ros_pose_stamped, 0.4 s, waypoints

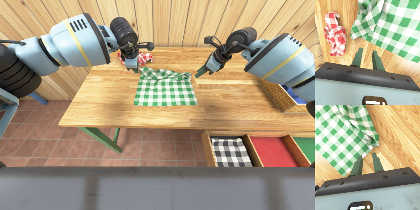R 656 -216 894, 30 34 -89, 86 -50 10, 28. L 679 111 908, 42 0 -91, -91 1 -42, 28. Base. Head 0 55. Camera 203 0 1248, 57 0 -82, 0 -100 0
right_pose: {position: {x: 0.6559, y: -0.2162, z: 0.8939}, orientation: {x: -0.838, y: -0.493, z: -0.221, w: 0.071}}
right_gripper: {position: 0.0282}
left_pose: {position: {x: 0.6785, y: 0.1107, z: 0.9083}, orientation: {x: -0.689, y: 0.693, z: -0.150, w: 0.152}}
left_gripper: {position: 0.0281}
base: {forward: 0.0000, left: 0.0000, turn_left: 0.000}
head: {pan: 0.001, tilt: 0.960}

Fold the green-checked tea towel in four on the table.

right_pose: {position: {x: 0.6009, y: -0.2046, z: 0.8881}, orientation: {x: -0.739, y: -0.663, z: -0.122, w: -0.007}}
left_pose: {position: {x: 0.6007, y: 0.1115, z: 0.8968}, orientation: {x: -0.700, y: 0.706, z: -0.076, w: 0.076}}
base: {forward: 0.0001, left: 0.0000, turn_left: 0.000}
